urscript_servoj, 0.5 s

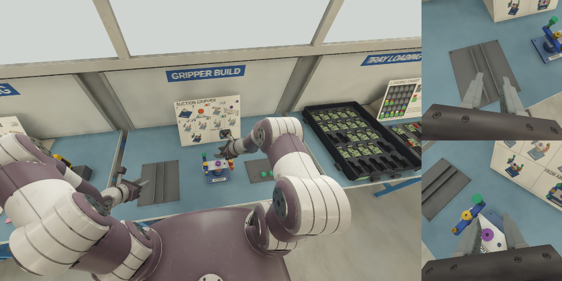R joints 8 3 80 74 90 32 39, 460 -122 186, 41 49 -77, 77 -64 0, 40. L joints 42 14 50 122 -65 -44 172, 341 256 200, 58 -32 -75, -48 -88 -1, 32. Torso joints 904. Base. Camera 15 -11 892, 60 -9 -80, -15 -99 0
servoj([0.1337, 0.0468, 1.3921, 1.2838, 1.5664, 0.5653, 0.6884]) # right
rq_move(147) # right
servoj([0.7386, 0.2357, 0.8778, 2.1251, -1.1362, -0.7619, 2.9986]) # left
rq_move(168) # left
set_torso([0.904])
set_base([0.000, 0.000, 0.0000])

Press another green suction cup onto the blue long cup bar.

servoj([0.5299, 0.1777, 1.3780, 1.2439, 1.3222, 0.6944, 0.5309]) # right
servoj([0.7371, 0.2342, 0.8786, 2.1255, -1.1333, -0.7614, 2.9976]) # left
set_base([0.000, 0.000, -0.0001])
